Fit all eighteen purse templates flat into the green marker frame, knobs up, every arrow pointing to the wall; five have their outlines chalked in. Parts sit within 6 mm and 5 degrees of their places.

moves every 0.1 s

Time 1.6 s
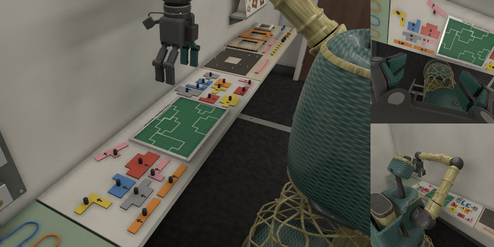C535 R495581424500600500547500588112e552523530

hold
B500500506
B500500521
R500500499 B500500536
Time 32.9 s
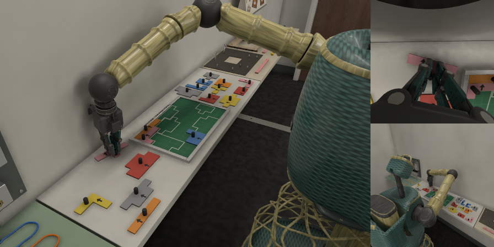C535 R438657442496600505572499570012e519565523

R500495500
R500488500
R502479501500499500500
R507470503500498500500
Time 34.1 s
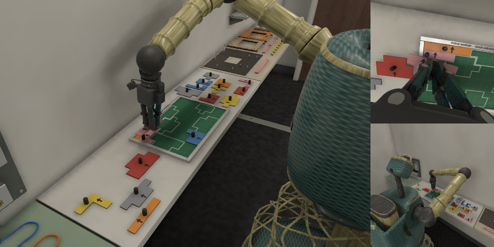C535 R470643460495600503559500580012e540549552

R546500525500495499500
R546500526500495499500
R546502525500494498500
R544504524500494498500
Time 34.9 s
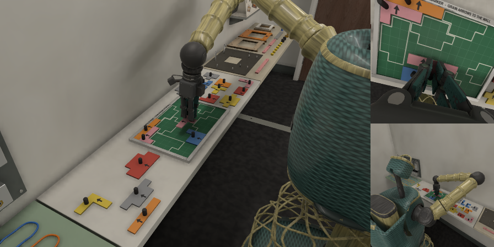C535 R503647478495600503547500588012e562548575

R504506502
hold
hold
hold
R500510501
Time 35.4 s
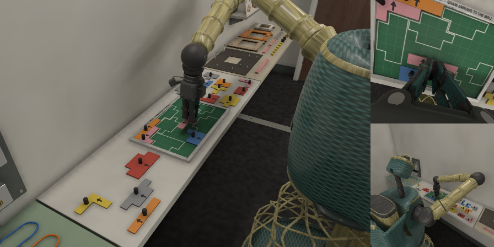C535 R504648479496600503547500588012e563549576

R499518501500500501500
R499518501
R500512500
R501506499
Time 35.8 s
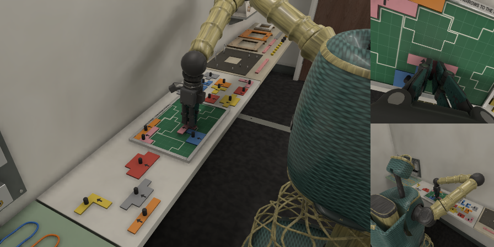C535 R504655479495600503547500588012e561552576

R500503499
R500502499
R500502499
hold
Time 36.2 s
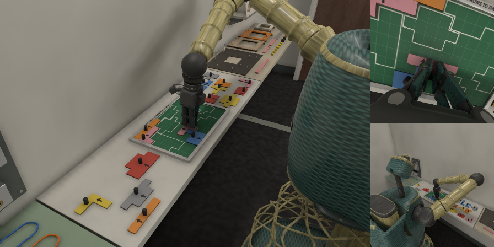C535 R504656479495600503547500588012e560553576

hold
hold
R500502500500500500514
R500502500500500500509
hold
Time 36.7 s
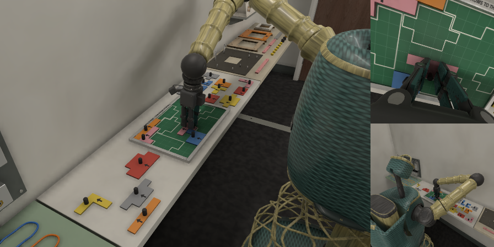C535 R504657479495600503547500588020e560553576

hold
R501495499500500500507
R501488499
R498481495
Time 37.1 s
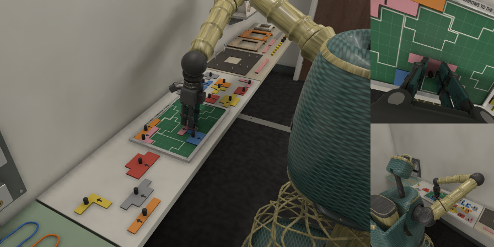C535 R504653479495600503547500588028e561552576

R493475488
R487477476
R481487464500500499500
R476496456
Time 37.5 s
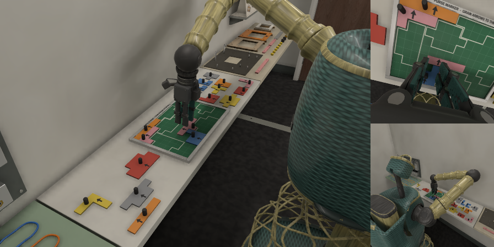C535 R498645467496600503547499588028e555547568

R475500453499500499500
R476499453
R476499454499500500500
R475500454499500500500
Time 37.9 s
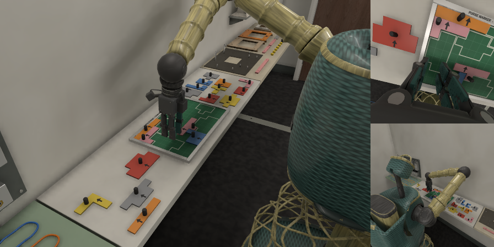C535 R487645447497600502547499588028e540547550

R475500453
R475500454499500500500
R475500454
R475500454499500499500
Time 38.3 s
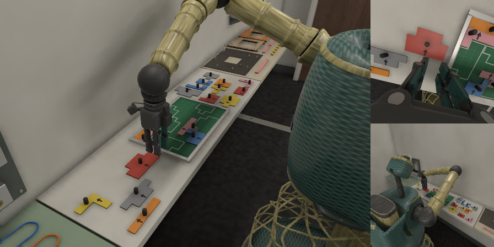C535 R477645426499600501547499588028e528550531

R475500454
R475501454
R476503454
R478507459499500500500
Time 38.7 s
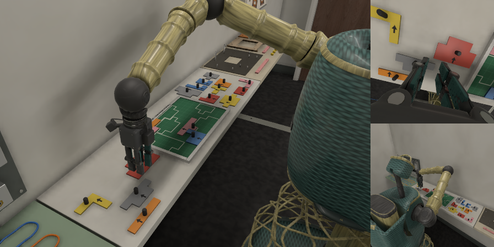C535 R466646406500600501547499588028e519555512

R482511466
R487513477
R493512488
R497508496
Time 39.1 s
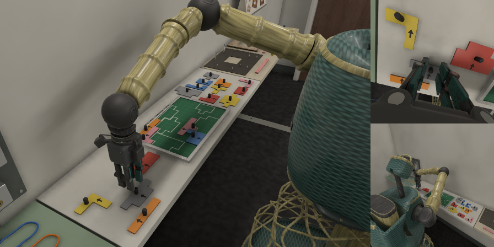C535 R462652397500600501547499588028e514561501

hold
hold
R500500500
hold
hold
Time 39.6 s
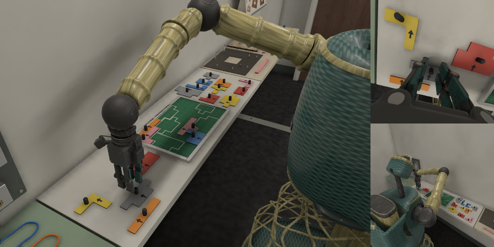C535 R461652397500600500547500588028e514561500

R500507501
R500513502500500500496
R500514501
R500511500
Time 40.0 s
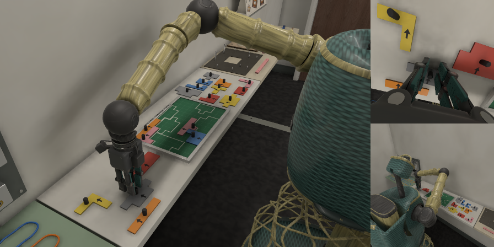C535 R461657398500600500547500588024e514563501

R500506500
hold
hold
R500500500500500500483
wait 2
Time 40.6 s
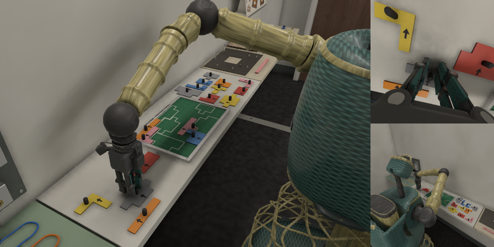C535 R461658398500600500547500588024e513564500

hold
hold
hold
R500495500
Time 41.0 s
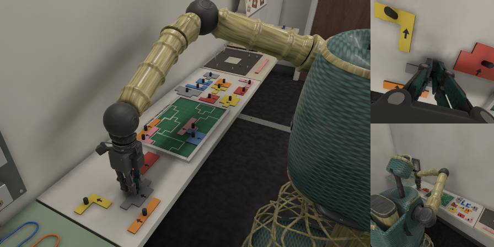C535 R461658398500600500547500588012e513564500

R500487500
R501476504
R503467512
R504469527e512479525
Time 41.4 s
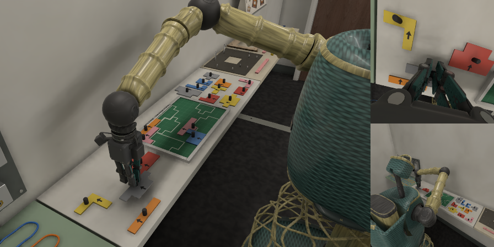C535 R461651399500600500547500588012e515559503

R507481543
R508491553
R508498556
R508500556
